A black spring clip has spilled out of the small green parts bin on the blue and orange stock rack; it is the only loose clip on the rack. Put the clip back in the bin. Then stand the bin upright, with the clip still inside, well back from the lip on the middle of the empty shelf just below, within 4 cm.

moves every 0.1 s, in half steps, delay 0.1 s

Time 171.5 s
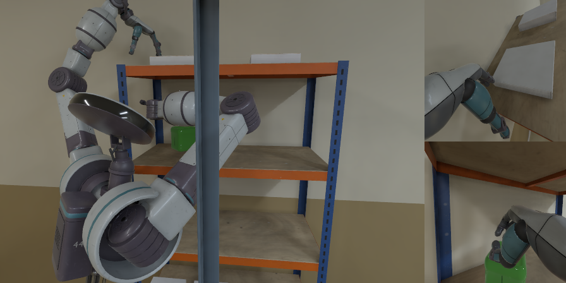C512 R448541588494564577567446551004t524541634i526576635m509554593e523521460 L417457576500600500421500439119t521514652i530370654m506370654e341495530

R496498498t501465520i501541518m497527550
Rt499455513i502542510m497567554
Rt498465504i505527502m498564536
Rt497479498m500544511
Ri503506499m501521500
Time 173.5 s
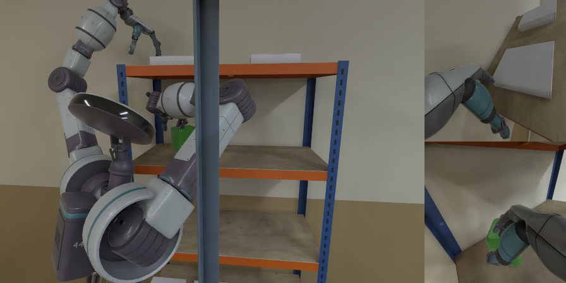C512 R445553582471577557583491554048t522521653i530591655m506589655e520514455 L417456575500600501421500439119t521514652i530370654m506370654e341495530

R511528498491496508500t500508500i500495500
R504522500t500501499m500497499
R499510498498498501500t499500500i500499500m500499500
Rt500499500
Rt500504500i500498500m500499500
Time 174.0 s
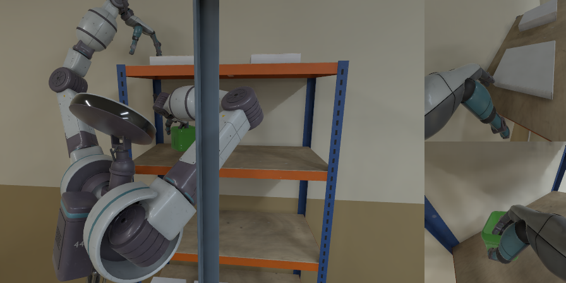C512 R446558581465578552582498557037t522528653i530585655m506585654e523517455 L417456576500600500421500439119t521514652i530370654m506370654e341495530

Rt500502500i500499500m499500500
Rt500504500i500496500m500497500
Rt500505500i500495500m500495500
Rm500495500
Rt500505500i500495500m500495500
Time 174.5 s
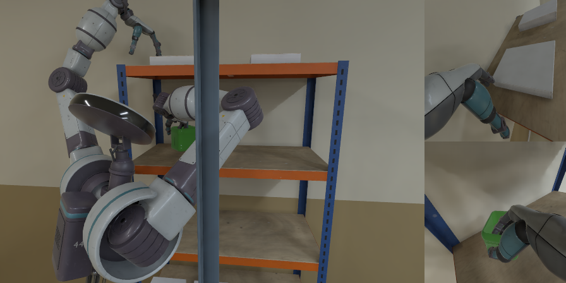C512 R446558581465578552582499557028t522533653i530581655m506581655e524517455 L417456576500600500421500439119t521514652i530370654m506370654e341495530

R499500498t500504500i500495500m500495500
Rt500504500i500495500m500495500
Rt500504500i500495500m500495500
Rt500504500i500495500m500495500
Rt500504500i500495500m500495500
